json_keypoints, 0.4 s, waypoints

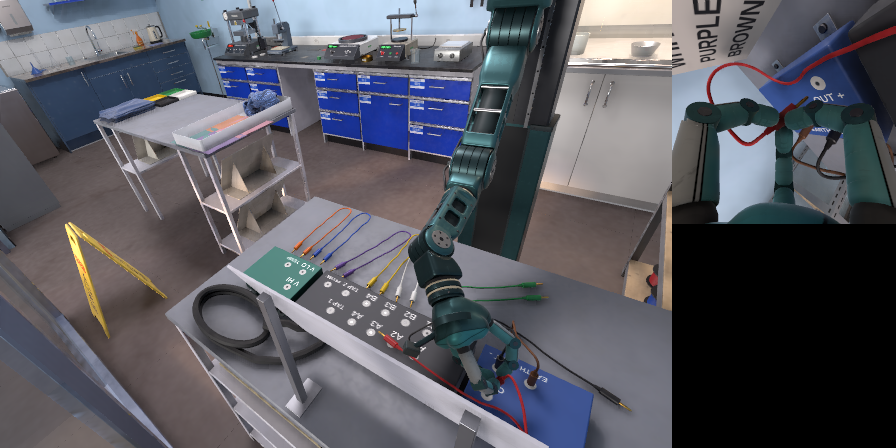R 697 211 930, 15 68 -72, -92 -16 -35, 9, tips 0 -15 137, 9 5 135, -12 7 137. Base. Camera 1043 224 1503, -59 -54 -60, -59 79 -12
{"arm": {"points": [679.3, 129.1, 1016.5, 710.7, 212.9, 935.3, 683.9, 208.2, 925.2], "thumb": [0.0, -14.7, 136.8], "index": [8.8, 5.1, 134.8], "middle": [-11.8, 6.8, 137.2]}, "base": [0.0, 0.0, 0.000]}

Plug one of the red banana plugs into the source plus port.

{"arm": {"points": [679.3, 128.9, 999.8, 710.1, 212.0, 917.9, 686.7, 208.1, 909.1], "thumb": [0.0, -12.6, 135.7], "index": [9.0, 5.6, 135.2], "middle": [-8.9, 3.9, 134.1]}, "base": [-0.1, 0.0, 0.000]}
